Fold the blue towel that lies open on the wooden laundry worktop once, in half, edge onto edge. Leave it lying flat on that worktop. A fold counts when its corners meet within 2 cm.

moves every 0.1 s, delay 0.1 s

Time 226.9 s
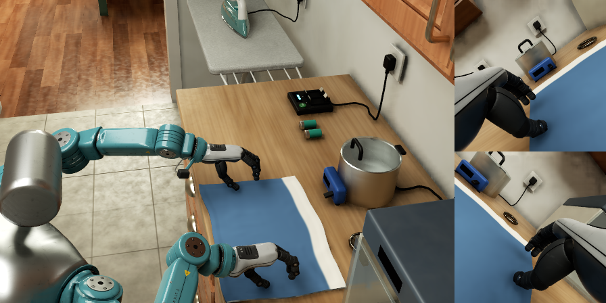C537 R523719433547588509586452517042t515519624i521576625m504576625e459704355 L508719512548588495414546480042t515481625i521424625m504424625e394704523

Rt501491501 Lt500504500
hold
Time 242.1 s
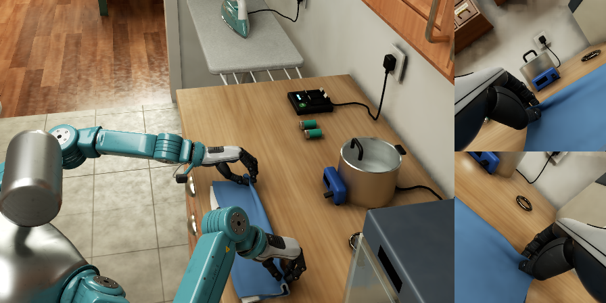C537 R526719434511599503598488518002t516539624i521557625m505556625e469696364 L510719512561579491421559483002t516459622i521442626m504442624e391705528

Rt500510497 Lt500493498
Rt500504498i499497498m500500499 Lt500499500i500504498m499500500
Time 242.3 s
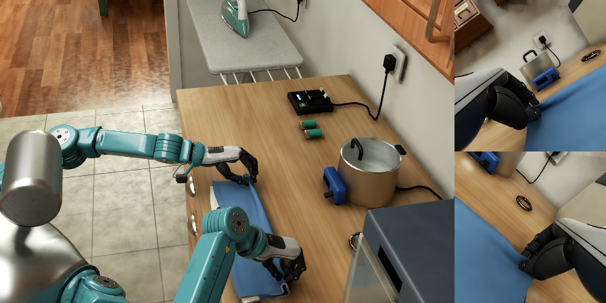C537 R526719434511599503598488518002t516539624i521557625m505556625e469696364 L510719512561579491421559483002t516459622i521442626m504442624e391705528

R500499500t499497500i500502500m499503500 Lt499505502i500499500m500498501
Rt499494500i500504500m499505500 Lt499508502i500497500m500497501
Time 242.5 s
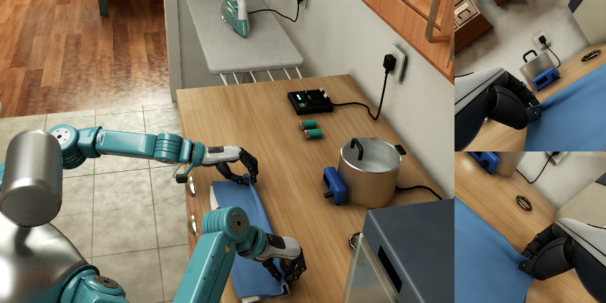C537 R526719434511599503598488518003t516539624i521557625m505557625e469696364 L510719512561579491421559483003t516460623i521442625m504442624e391705528

Rt499493501 Lt499508501
hold
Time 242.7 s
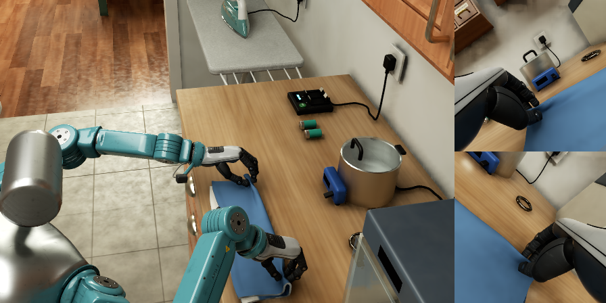C537 R526719434511599503598488519009t515535624i521559625m504560625e469696364 L510719512561579491421559483009t515465624i521441625m504440625e391705528

Rt500495500i500504500m500504500 L500499500t500505500i500496500m500496500
R500499500t500497500 L500498500
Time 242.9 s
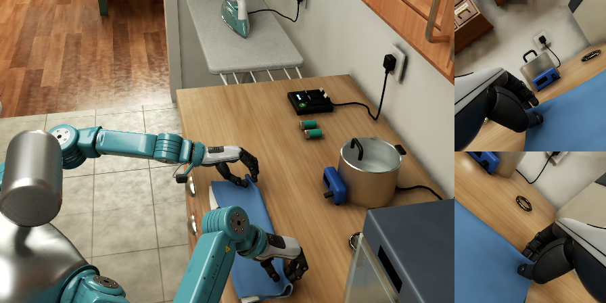C537 R526719434511599503598488518015t515532624i521561625m504561625e469696364 L510719512561579491421559483014t515468624i521439625m504439625e391705528

R500497500t500496500i500505500m500505500 L500497500t500504500i500495500m500496500
R500494500t500495500i500505500m500505500 L500495500t500505500i500495500m500495500
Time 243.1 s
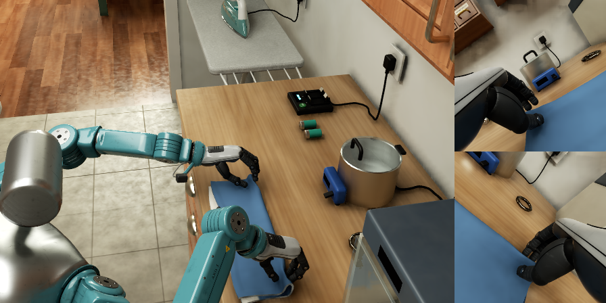C537 R526718434511599503598488519018t515530624i521563625m504564625e469696364 L510719512561579491421559483018t515470624i521437625m504436625e391704528

R500493500t500495500i500505500m500505500 L500493500500500499500
R499492500t500491500i500509500m500509500 L500492500500500497500t500509500i500492500m500491500
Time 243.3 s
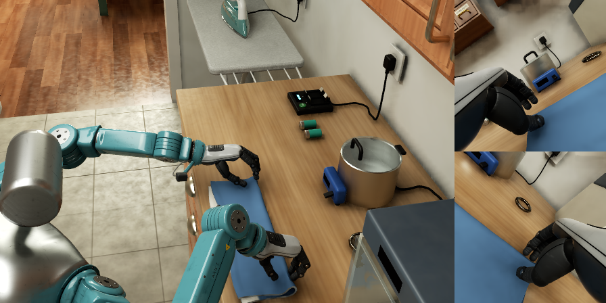C537 R526717434511599502598488518024t515527624i521566625m504567625e469696364 L510717512561579491421559483024t515473624i521434625m504434625e391704528

R498488500t500487500i500513500m500513500 L498488500499501494500t500513500i500488500m500488500
R497479499t501487500i500513500m500512500 L495480500499501492500t500513500i500487500m500487500
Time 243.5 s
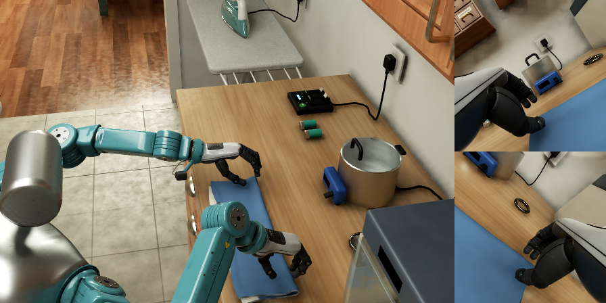C537 R526714434511599503598488518038t515521624i521574625m504574625e469694365 L510715512564576490424563483037t515479624i521427625m504427625e390703529

R493471498 L491471498499501494500
R486465497 L487464497499500499500t500505500
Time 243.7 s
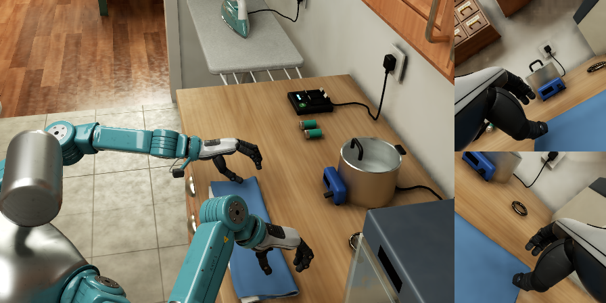C537 R524708434511599502598488518052t515513624i521581625m504581625e468692366 L509709512568572489427566483051t515486624i521420625m504420625e388702530

R482464497t500498500 L483464496500500502500
R480467497 L480467496501500503500
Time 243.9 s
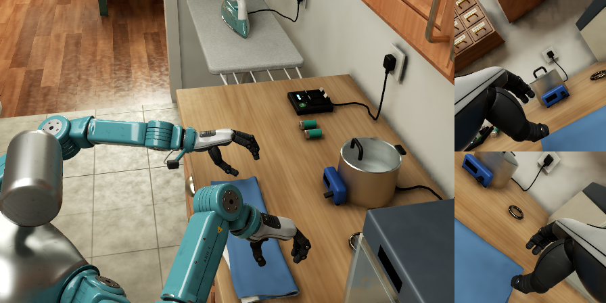C537 R522702433511599502598488518054t515512624i521582625m504581625e467690366 L506703511567573489426565483054t515488624i521419625m504418625e387699530

R481474497 L481474496
R484481497 L485481497500500501500
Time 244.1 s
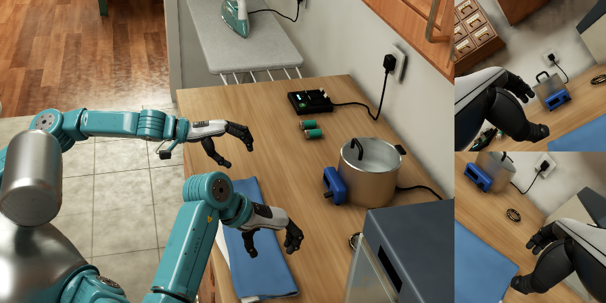C537 R517696433512599502598488518055t515512624i521582625m504581625e464687367 L502696511566574490425564483055t515488624i521419625m504418625e384694531

R490488498 L490489498
R496495499 L495495499
